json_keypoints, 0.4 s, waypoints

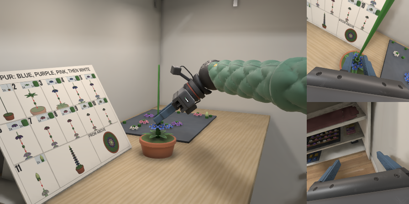R 454 -242 565, 84 0 -54, 0 -100 0, 110. L 888 398 873, 71 30 -64, 39 -92 0, 28. Base. Camera 492 1173 1082, 46 -87 -18, -88 -47 1
{"right": {"points": [353.5, -241.6, 630.0, 454.4, -176.8, 564.9, 454.4, -306.8, 565.1]}, "left": {"points": [803.1, 362.1, 950.1, 897.2, 375.3, 872.9, 878.4, 420.0, 872.8]}, "base": [0.0, 0.0, 0.000]}

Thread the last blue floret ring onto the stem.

{"right": {"points": [353.4, -241.6, 630.1, 454.3, -176.8, 565.0, 454.2, -306.8, 565.3]}, "left": {"points": [762.3, 330.6, 949.7, 856.5, 343.8, 872.6, 837.7, 388.5, 872.6]}}
